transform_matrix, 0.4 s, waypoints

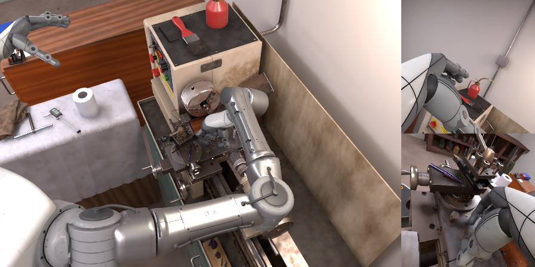R 599 -285 215, -12 -1 -99, -11 99 0, 17, tips 16 28 122, 17 74 123, 7 47 81, -11 44 72. L 486 85 642, 37 -85 -37, -91 -27 -31, 104, tips 9 10 133, 25 -112 135, 7 -113 135, -11 -113 131. Camera -83 -548 1252, 55 25 -80, 37 -93 -3
right matrix: -0.987 -0.108 -0.118 0.599 -0.108 0.994 -0.012 -0.285 0.118 0.001 -0.993 0.215; gripper: 0.017; thumb: 0.016 0.028 0.122; index: 0.017 0.074 0.123; middle: 0.007 0.047 0.081; ring: -0.011 0.044 0.072
left matrix: -0.165 -0.913 0.374 0.486 -0.455 -0.266 -0.850 0.085 0.875 -0.310 -0.372 0.642; gripper: 0.104; thumb: 0.009 0.010 0.133; index: 0.025 -0.112 0.135; middle: 0.007 -0.113 0.135; ring: -0.011 -0.113 0.131

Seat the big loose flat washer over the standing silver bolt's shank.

right matrix: -0.987 -0.107 -0.120 0.599 -0.107 0.994 -0.013 -0.285 0.121 0.000 -0.993 0.211; gripper: 0.007; thumb: 0.017 0.034 0.122; index: 0.019 0.069 0.124
left matrix: -0.166 -0.913 0.374 0.487 -0.455 -0.266 -0.850 0.085 0.875 -0.311 -0.371 0.642
